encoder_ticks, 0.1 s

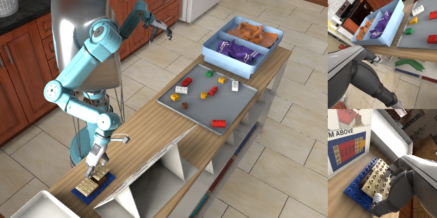R joints -47 5 69 120 14 -97 91, -85 -594 834, 0 1 -100, -82 -57 -1, 30, tips 15 16 108, 16 77 108, 6 45 63. L joints 23 -6 -35 131 -19 -115 24, 405 65 950, 0 0 -100, -100 0 0, 96, tips 15 12 123, 21 -106 124, 4 -106 125. Torso joints 310. Base. Camera -106 -1355 1915, 26 66 -71, 94 -33 3
1518,2106,2836,3408,2207,945,3079,30,15,16,108,16,77,108,6,45,63,2305,1982,1650,3542,1836,737,2316,96,15,12,123,21,-106,124,4,-106,125,310,0,0,2048

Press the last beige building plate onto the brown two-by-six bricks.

1528,2103,2831,3394,2191,967,3089,15,15,21,107,17,72,107,6,45,62,2304,1982,1650,3542,1836,737,2316,96,15,12,123,21,-106,124,4,-106,125,310,0,0,2048
